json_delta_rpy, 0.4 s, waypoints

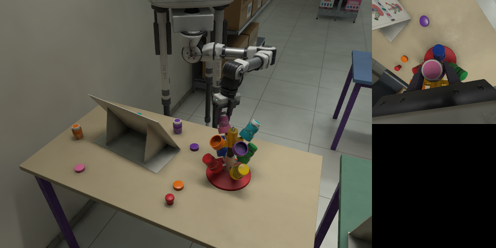R 660 79 237, 7 -13 -99, -46 88 -15, 47. Base. Camera 1608 -149 926, -80 6 -59, 9 100 -2

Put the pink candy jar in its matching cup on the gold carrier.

{"arm": {"position": {"x": 4.0, "y": 0.9, "z": -5.7}, "rotation": {"roll": 0.1, "pitch": 0.0, "yaw": 0.0}, "grip": 0.34}, "base": {"forward": -0.1, "left": 0.0, "turn_left": 0.0}}
